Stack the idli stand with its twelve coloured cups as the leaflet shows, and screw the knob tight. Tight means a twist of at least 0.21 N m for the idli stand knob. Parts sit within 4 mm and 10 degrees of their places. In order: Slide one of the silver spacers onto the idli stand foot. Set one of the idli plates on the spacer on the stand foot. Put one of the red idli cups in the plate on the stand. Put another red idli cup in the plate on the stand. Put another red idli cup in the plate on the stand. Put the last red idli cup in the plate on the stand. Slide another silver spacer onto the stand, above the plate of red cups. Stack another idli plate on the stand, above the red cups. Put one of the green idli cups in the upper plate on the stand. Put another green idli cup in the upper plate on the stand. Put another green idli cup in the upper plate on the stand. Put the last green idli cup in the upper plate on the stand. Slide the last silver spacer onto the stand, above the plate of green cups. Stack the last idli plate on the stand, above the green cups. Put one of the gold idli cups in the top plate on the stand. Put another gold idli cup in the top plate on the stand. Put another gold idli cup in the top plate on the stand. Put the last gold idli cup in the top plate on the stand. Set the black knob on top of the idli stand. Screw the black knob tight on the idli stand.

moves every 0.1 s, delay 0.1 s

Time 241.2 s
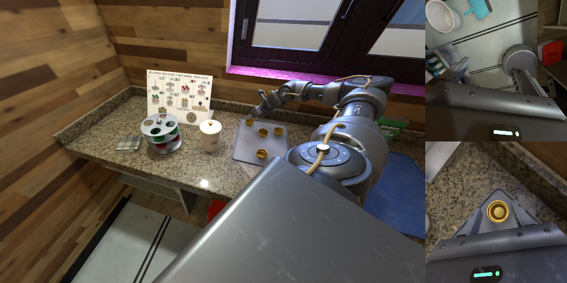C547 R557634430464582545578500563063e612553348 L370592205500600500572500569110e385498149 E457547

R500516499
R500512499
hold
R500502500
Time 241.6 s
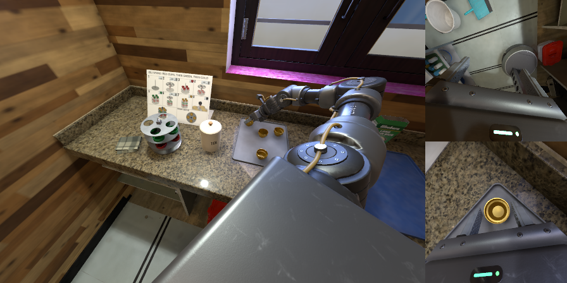C547 R557640429464582545578500563063e610555349 L370592205500600500572500569110e385498149 E457547

hold
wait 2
R500499500500500500460
R500499500500500500460
R500499500500500500460
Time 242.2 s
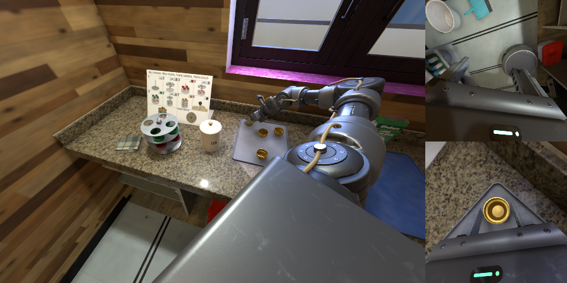C547 R557641429464582545578500563056e610555350 L370592205500600500572500569110e385498149 E457547

R500500500500500500490
R500500500500500500490
R500500500500500500490
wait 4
R499487500
R498474501
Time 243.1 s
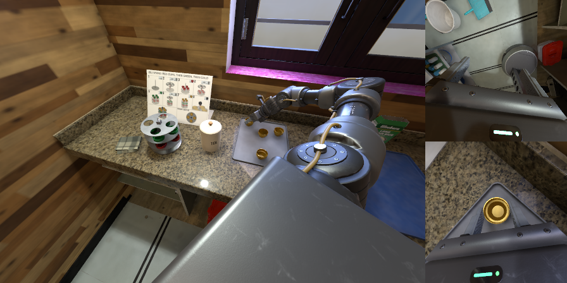C547 R557641429464582545578500563054e610555350 L370592205500600500572500569110e385498149 E457547

R495469500
R489472499500499500500
R482478499
R479484499500499500500
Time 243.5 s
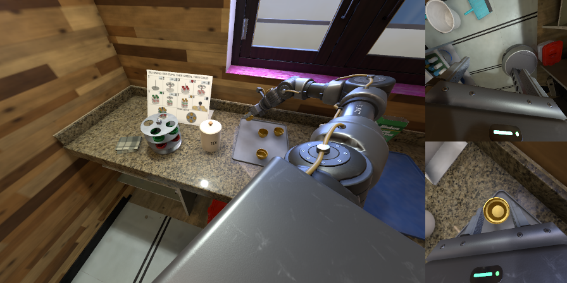C547 R554629429463581545577500563054e612552348 L370592205500600500572500569110e385498149 E457547

R485492499
hold
hold
hold
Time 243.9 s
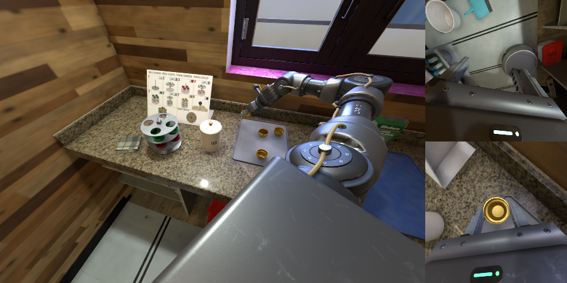C547 R550626429463582545577500564054e611553349 L370592205500600500572500569110e385498149 E457547

hold
hold
R500501500
hold
hold
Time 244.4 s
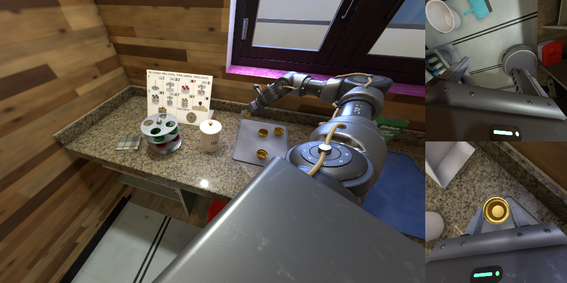C547 R550626429463582544577500564054e611553349 L370592205500600500572500569110e385498149 E457547

hold
R487494497500499500500
R472487495501498501500
R457481494501498501500
R449479494501498501500
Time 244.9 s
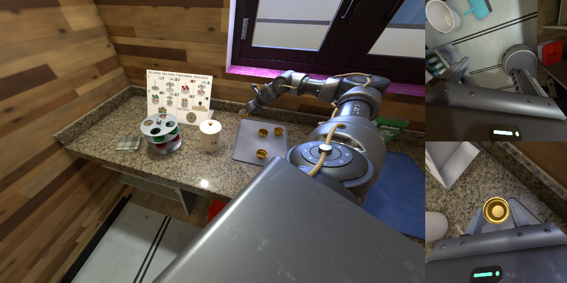C547 R544624428462581544576500565054e609553350 L369592205500600500572500569110e385498149 E457547

R445478494501497501500
R446479494502497501500
R446480493502497502500
R446481491502497502500e472501519
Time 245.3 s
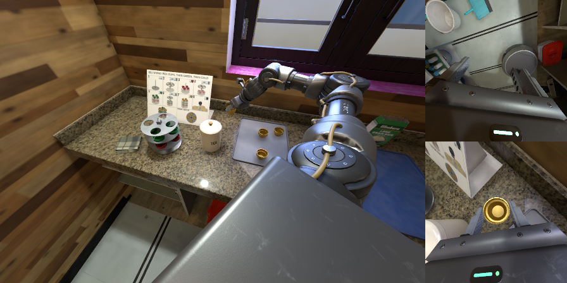C547 R523615425459580545574500567054e601555357 L370592205500600500572500569110e385498149 E457547

R444482490501497501500
R443484490501496501500
R442487491500496500500
R442489492500497500500
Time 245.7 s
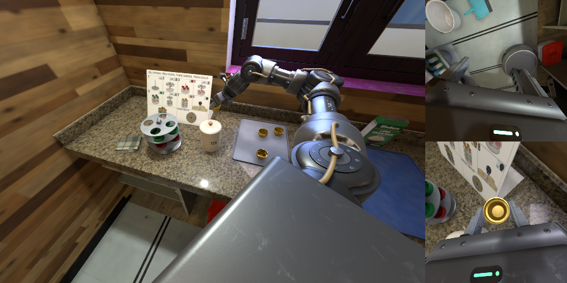C547 R500608421456578544571500571054e587556366 L370592205500600500572500569110e385498149 E457547

R441490493500497500500
R440491493500497500500
R440491493500497499500
R441491492500497499500
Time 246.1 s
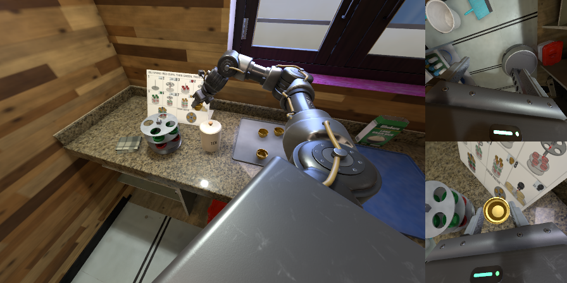C547 R476604418453578542567500574054e566556372 L370592205500600500572500569110e385498149 E457547

R441492492499498499500
R441492491499498499500
R442494488499497499500
R444495485500497499500
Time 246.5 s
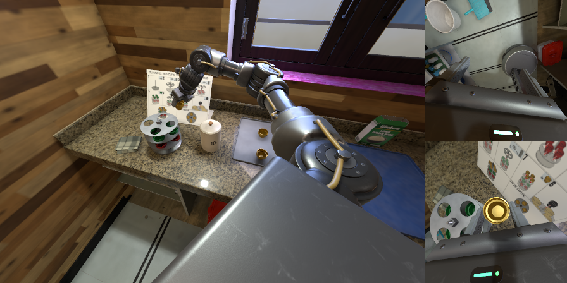C547 R452600415453579539565500576054e543554375 L370592205500600500572500569110e385498149 E457547

R446497480500497499500
R450497474499497499500e452489491
R456498465499498499500e459491489
R465497459499498499500
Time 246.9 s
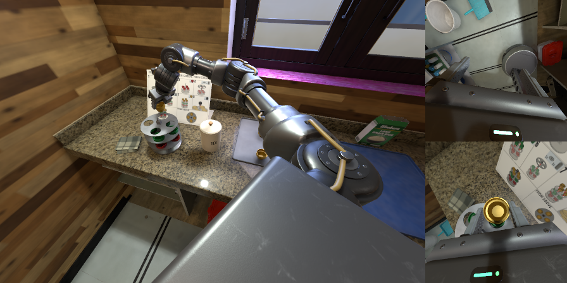C547 R429599406453581536561500579054e521551371 L370592205500600500572500569110e385498149 E457547

R479499461499498499500
R492500469
R499501483e498497499
hold
